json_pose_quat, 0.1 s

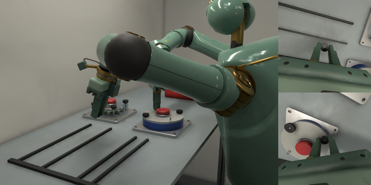R 438 5 881, 0 0 -100, 57 -82 0, 23. L 525 269 919, 31 0 -95, 0 -100 0, 22. Base. Camera 6 981 1195, 45 -86 -24, -89 -46 0
{"right": {"position": [0.438, 0.005, 0.881], "rotation": [0.001, -0.953, -0.301, 0.001], "gripper": 0.023}, "left": {"position": [0.525, 0.269, 0.919], "rotation": [0.002, -0.988, -0.001, -0.156], "gripper": 0.022}, "base": [0.000, 0.000, 0.000]}

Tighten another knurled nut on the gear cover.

{"right": {"position": [0.439, 0.004, 0.882], "rotation": [0.001, -0.962, -0.272, 0.001], "gripper": 0.000}, "left": {"gripper": 0.000}}
